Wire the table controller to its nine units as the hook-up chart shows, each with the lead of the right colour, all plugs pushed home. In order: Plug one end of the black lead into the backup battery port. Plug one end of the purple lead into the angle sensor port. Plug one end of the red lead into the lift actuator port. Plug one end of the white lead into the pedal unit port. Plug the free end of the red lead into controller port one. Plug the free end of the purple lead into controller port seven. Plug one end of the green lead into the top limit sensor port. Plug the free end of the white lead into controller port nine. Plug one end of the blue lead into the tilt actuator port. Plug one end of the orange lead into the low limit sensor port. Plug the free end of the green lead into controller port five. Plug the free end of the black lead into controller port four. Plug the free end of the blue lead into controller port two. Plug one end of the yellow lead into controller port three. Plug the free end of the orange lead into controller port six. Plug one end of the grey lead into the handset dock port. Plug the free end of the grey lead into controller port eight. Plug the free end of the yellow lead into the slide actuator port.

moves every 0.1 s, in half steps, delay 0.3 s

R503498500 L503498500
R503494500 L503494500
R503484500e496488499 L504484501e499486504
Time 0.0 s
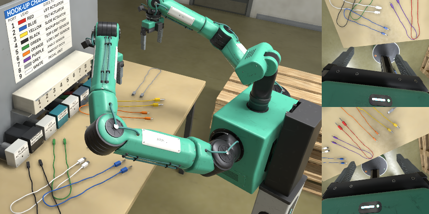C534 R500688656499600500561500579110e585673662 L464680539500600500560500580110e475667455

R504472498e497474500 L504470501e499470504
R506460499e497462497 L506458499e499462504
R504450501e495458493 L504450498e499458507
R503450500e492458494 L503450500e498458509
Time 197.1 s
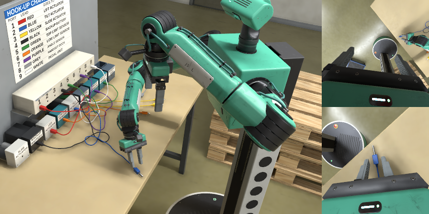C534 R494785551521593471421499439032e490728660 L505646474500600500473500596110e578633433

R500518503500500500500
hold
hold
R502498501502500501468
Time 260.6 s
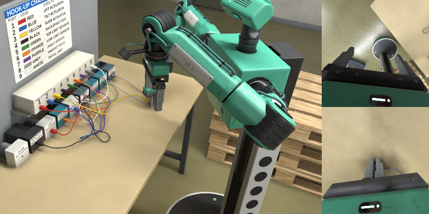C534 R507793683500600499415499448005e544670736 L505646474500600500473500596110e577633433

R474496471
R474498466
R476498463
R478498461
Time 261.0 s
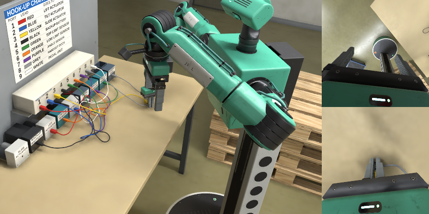C534 R503793679500600499415500448005e544676736 L505646474500600500473500596110e577633433

R480498461
R484500466
R489498476
R496498486
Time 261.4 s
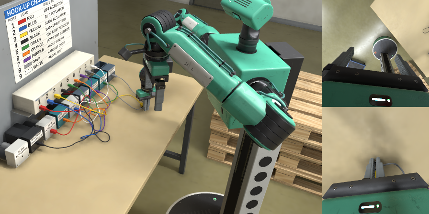C534 R498793672500600499415500448005e542683735 L504646474500600500473500596110e577633433

hold
hold
hold
R494498492
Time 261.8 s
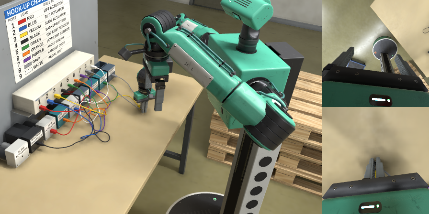C534 R496793667500600499415500448005e541689734 L504646474500600500473500596110e577633433

R483500483
R476500473
R474500466
R475500461502500501500
R479500459
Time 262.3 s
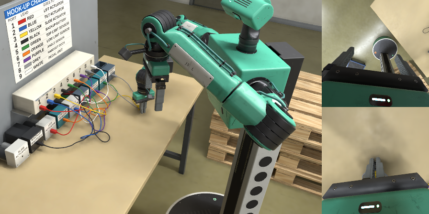C534 R494793666500600499415499448005e540692733 L505646474500600500473500596110e577633433

R485498462
R490498468
R495498483
R501498496
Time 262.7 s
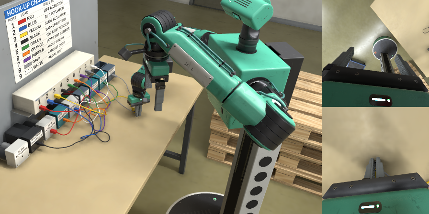C534 R488793658500600500415500448005e537703729 L504646474500600500473500596110e577633433

hold
hold
hold
R502498501500490500500
R503498503500480500500
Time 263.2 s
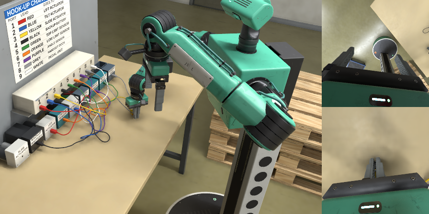C534 R486793653499600500415499448005e535707727 L505646474500600500473500596110e577633433

R506498502500472500500
R507498504500466500500
R508498506500462500500
R508498506500460500500
